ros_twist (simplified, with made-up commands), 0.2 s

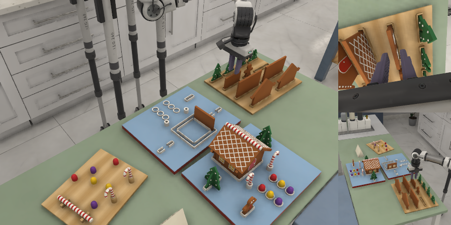R 685 70 94, 0 0 -100, -100 6 0, 22. Base. Camera 1254 -779 781, -55 48 -68, 66 75 0

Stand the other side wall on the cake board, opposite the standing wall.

twist: {linear: {x: 0.005, y: -0.005, z: -0.046}, angular: {x: 0.00, y: 0.00, z: 0.02}}
gripper: {position: 0.022}
cmd_vel: {linear: {x: 0.000, y: 0.000}, angular: {z: 0.00}}
